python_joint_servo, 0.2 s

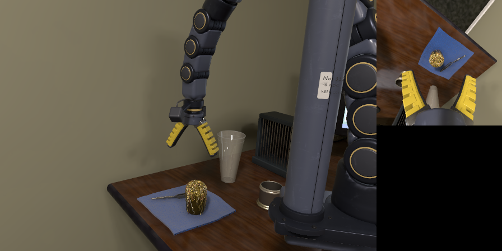R joints -54 10 -1 28 3 13 70, 213 306 178, 0 0 -100, 29 96 0, 77. Camera -459 189 429, 94 18 -28, 19 -98 3
arm.servo_j([-0.951, 0.172, -0.017, 0.487, 0.051, 0.226, 1.223])
arm.gripper.move(0.077)

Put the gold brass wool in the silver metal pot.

arm.servo_j([-0.911, 0.200, -0.015, 0.498, 0.054, 0.182, 1.221])
arm.gripper.move(0.076)
